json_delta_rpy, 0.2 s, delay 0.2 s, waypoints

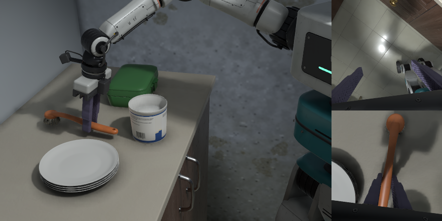R 542 -506 34, 15 -11 -98, -78 -63 -5, 24. L 420 335 301, 0 0 -100, 0 -100 0, 128. Camera 850 528 669, -42 -76 -49, -87 49 -3

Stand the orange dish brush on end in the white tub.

{"right": {"position": {"x": 5.0, "y": 8.7, "z": 90.0}, "rotation": {"roll": 14.6, "pitch": -3.9, "yaw": -6.1}, "grip": 0.11}, "left": {"position": {"x": -0.5, "y": 0.1, "z": 0.2}}}
